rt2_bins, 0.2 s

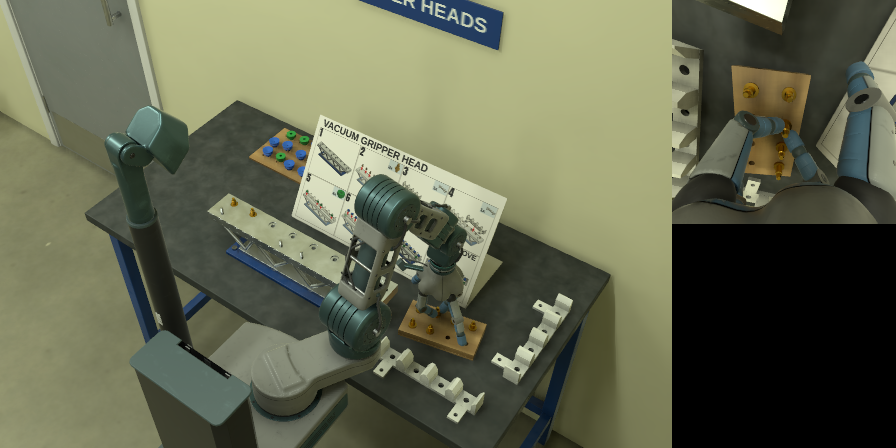R 480 -124 49, 0 0 -100, 90 -44 0, 6, tips 0 -12 156, 105 0 152, 0 13 157, -105 0 152. Base. Camera -600 -693 1579, 54 44 -71, 61 -80 -3

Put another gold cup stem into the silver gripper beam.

0 128 128 135 128 128 128 255 128 128 128 125 128 130 128 128 128 131 128 129 128 128 128
